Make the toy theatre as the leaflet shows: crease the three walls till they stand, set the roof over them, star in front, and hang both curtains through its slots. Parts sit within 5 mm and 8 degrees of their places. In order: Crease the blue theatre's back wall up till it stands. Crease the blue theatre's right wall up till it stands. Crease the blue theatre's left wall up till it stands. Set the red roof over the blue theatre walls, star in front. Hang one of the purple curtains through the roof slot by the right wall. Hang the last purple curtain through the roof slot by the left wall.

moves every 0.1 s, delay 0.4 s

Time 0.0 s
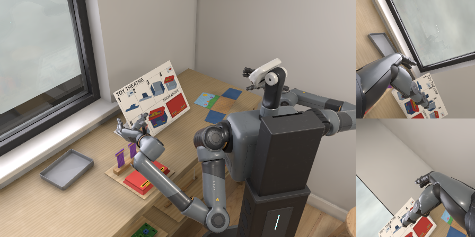C538 R588723624401489500502473596096t517487622i529606624m506607625r482607621e708730556 L456719539503497600593463496096t517513622i529394624m506393625r482393621e537766451

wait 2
Lr501511502
Lr504542495
Lr505562468
Lr503550450
Lr501522458
hold
Lr500501493
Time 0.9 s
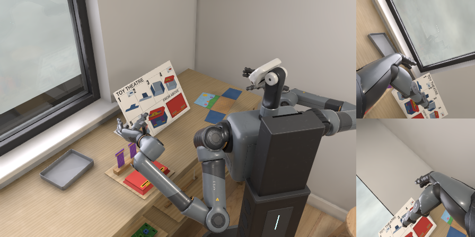C538 R588723624401489500502473596096t517487622i529606624m506607625r482607621e708730556 L456719539503497600593463496096t517513622i529394624m506393625r485425620e537766451

Lr500499495
Rm500498500
Rm500481499r501490501
Rm500456486r504458495
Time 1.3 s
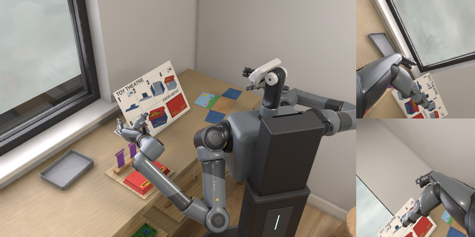C538 R588723624401489500502473596096t517487622i529606624m506607625r482607621e708730556 L456720539503497600593463496096t517513622i529394624m506393625r487461571e537766451

Ri500499500m500446464r505437468
Rm500460458r503451449
Rm500483471r501479456
Rr500497478
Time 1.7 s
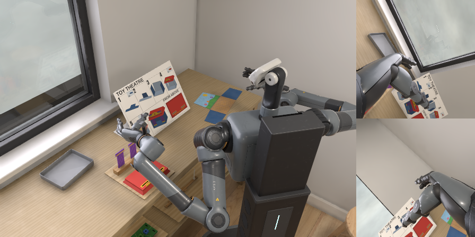C538 R588723624401489500502473596096t517487622i529606624m506593624r483599622e708730556 L456720539503497600593463496096t517513622i529394624m506393625r487460567e537766451

Rm500499494r500500492
Ri500499501m500500495 Lt500499500
R502497502494499505500t500506502i499489502 L503494505506503494500t500494502i499506501m500506500
R505492506485498513500t500511502i498484500 L508486512516508486500t500489502i499511501m500512500
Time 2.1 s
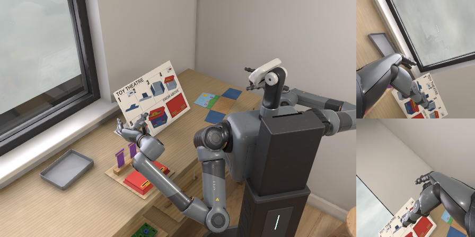C538 R588723624401489500503473596071t517487622i529605624m506544581r487540571e708730556 L456720539503497600593463496096t517513622i529394624m506393625r487460567e537766451

R507490509479498519500t500512501i499487498 L511480516523511479500t500486501i499511500m500512500
R509490511476498522500t500511499i499490492 L511477517525513474500t500489500i499512500m500512500
R511491513474497524500t500510494i499489486 L509476516525515471500t500491499i499512500m500512500
R513492515473496526500t500512486i499491487 L506477514526516468500t500489500i499513500m500512500
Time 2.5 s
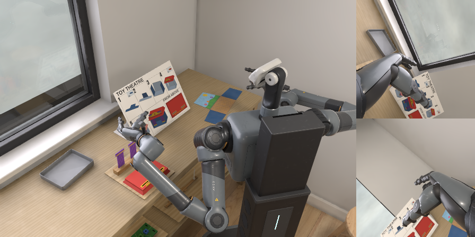C538 R589722625401484499503479598064t517490623i528597625m506544575r487540566e708730556 L457717541506490599590457491095t517509623i529399625m506397625r487460567e536766451

R514493516472496528500t500511485i500497493 L503479514525517465500t500486500i499512500m500512500
R516495518471496529500t500506496i500499500 L501480516524519463500t500488500i499512500m500512500
R517498519470496530500t500507502i499491497m500500498r500500498 L497483518522519462500t500490500i499512500m500512500
R517500519470496531500t500499500i500499500m500501500r500500501 L495488521519520461500t500491500i499512500m500512500
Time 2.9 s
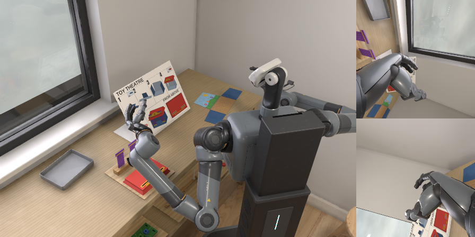C538 R594717630412453507499517599038t517507620i527579613m506544575r487540566e707735555 L461706547513450586563437454064t517494624i527415625m506413625r487460567e529771456

R517502519470496532500t501506495i500495498m500500499r500500499 L494492527517520461500t500491500i499512500m500512500
R517504519470495532500t500498496i500505501m500500501r500500501 L494496533514520461500t500490500i499505500m500507500
R515505518471495532500 L497500540511519463500t500490500i500505500m500506500
R514505517472496532500 L501503546508517466500t500497499i500503499m500503499
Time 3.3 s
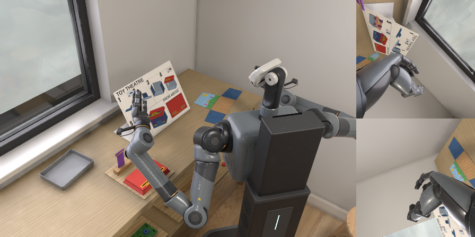C538 R601714639438428530478553582025t517517613i526572608m506544574r487540565e705743553 L460697554496421561508439421034t517480624i526431625m506429625r487460567e520775463

R512504517472496531500i500501500 L507504551505516469500t501488496i499509498m500509497r500500498
R511504516473496530500 L513505555501514471500t500499500i500501500m500501500r500499500
R509502514475497530500 L519505556499512475500t501491498i500503499m500503499r500500499
R508500513476498529500 L525505555497510479500t499504502i500496501m500497502r500500501
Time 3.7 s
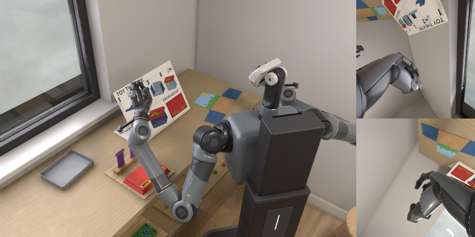C538 R609716648471426560443564552028t517516608i527577609m506544575r487540566e702750552 L457696569466421550456467417012t517468624i525440625m506439625r487460567e511778471

R507498513477499528500 L529502553496507482500t499503501m500498501
R506496512478501528500 L531500549495505484500
R506493512479502527500 L531499543494504484500e448451520
R507492511480503527500 L530498537494503484500e455451526
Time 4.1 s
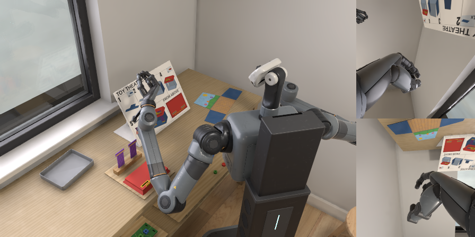C538 R615718655497448585415547525029t517515608i527577609m506544575r487540567e702750554 L463699593447437557431493428001t518461622i524444624m506443623r487460566e497775479

R507491510481504527500 L527497532495501483500
R506491509481505527500 L524497527495500481500
R506490507481506527500 L522498523494501478500
R506491505481507527500 L520500520494501475500
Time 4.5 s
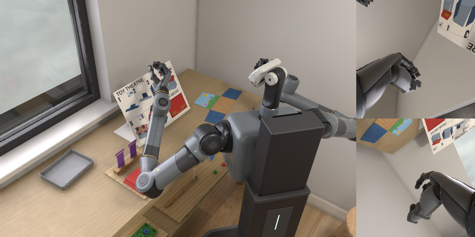C538 R618717661513480597403515516029t517515608i527577609m506544575r487540567e701748558 L475699614437456565426506433008t517466623i525441625m506441625r487460567e476760487

R505492504481508527500 L519502517495502471500
R504494503480508526500 L520504516494503468500
R502496500479508525500 L523507516493504466500
R500497497479508525500 L526509514492504465500
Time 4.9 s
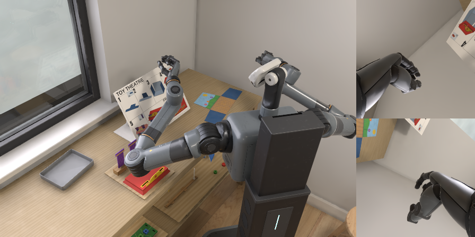C538 R621714665522516596405481525029t517515608i527577609m506544575r487540567e697749565 L485699626428482567430524432008t517466623i525441625m506441625r487460567e464744502

R497499494480508524500 L530511512491504464500
R495500493480507523500 L533512510490505463500
R494501491479506521500 L536512507489504464500
R492501489480505519500 L538512505488504467500
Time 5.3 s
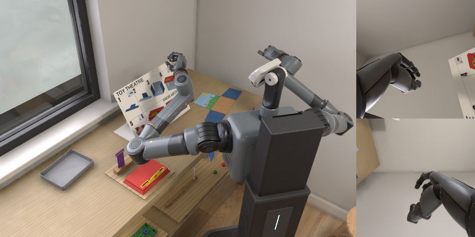C538 R622713665520552583422457546029t517515608i527577609m506544575r487540567e691750572 L494704633432523570446548431008t517466623i525441625m506441625r487460567e464744518

R490502487481504517500 L539510502488503469500
R490502486481503515500 L538509499487502471500
R490501485482503512500 L537507496486502475500
R490500485484502510500 L535506495487502479500
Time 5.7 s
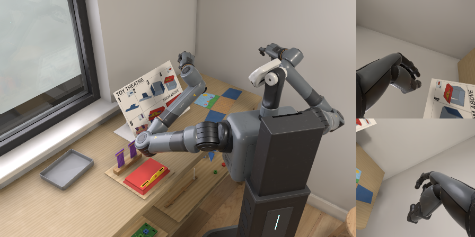C538 R620715661505579561443452567029t517515608i527577609m506544575r487540567e684751580 L510710637460564566472560425008t517466623i525441625m506441625r487460567e471749535

R492500489488501507500 L525504495491501485500
L511501497
R499499499499500501500 L502499499499500499500
hold
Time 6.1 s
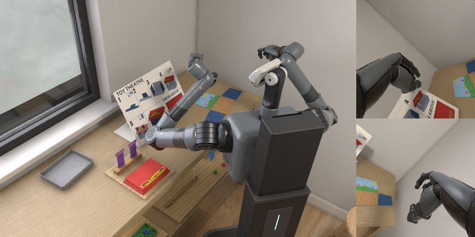C538 R615716654489592538457462582029t517515608i527577609m506544575r487540567e678751585 L527715636493585552493552415008t517466623i525441625m506441625r487460567e481752548

hold
B500500506
B499500520
R499500500 B497500540
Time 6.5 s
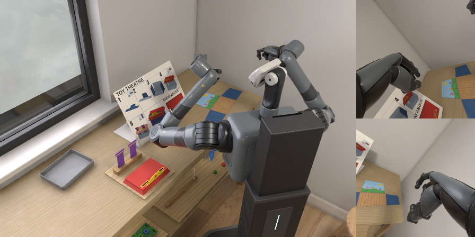C538 R613716652485594531459466585029t517515608i527577609m506544575r487540567e676751587 L532716635502588547497547412008t517466623i525441625m506441625r487460567e485753553

L497500499 B496500554
R497499499 L497500498 B496500560
B497500555
B498500542
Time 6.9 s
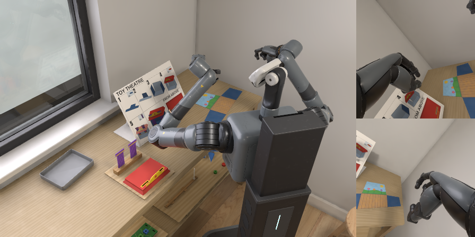C538 R608716653484594530456466583029t517515608i527577609m506544575r487540567e674751588 L528716633500588547500547412008t517466623i525441625m506441625r487460567e484753551

B498500523
R502501500 L502500501
R503500500
hold
